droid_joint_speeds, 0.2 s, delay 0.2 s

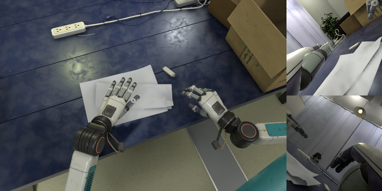R joints 49 61 -67 140 -32 -52 87, 519 -91 811, 73 29 -61, 57 22 79, 49, tips 15 15 122, 24 80 123, 7 80 123, -9 31 79, -18 32 70. L joints 36 45 -18 118 67 -53 -10, 576 140 794, 33 -34 -88, -62 62 -48, 26, tips 55 -104 75, 27 -140 92, 5 -150 97, -18 -142 92, -40 -121 80. Torso joints 205. Camera 208 242 1596, 43 -20 -88, -37 -93 4

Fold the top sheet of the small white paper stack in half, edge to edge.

[0.00, 0.00, 0.00, 0.01, 0.01, 0.00, 0.00, 0.46, 0.000, 0.000, 0.000, 0.000, 0.000, 0.000, 0.000, 0.000, 0.000, 0.000, 0.000, 0.000, 0.000, 0.000, 0.000, -0.03, 0.20, 0.36, -0.54, 0.97, -0.26, -0.97, 0.72, 0.000, 0.000, 0.000, 0.000, 0.000, 0.000, 0.000, 0.000, 0.000, 0.000, 0.000, 0.000, 0.000, 0.000, 0.000, -0.002]
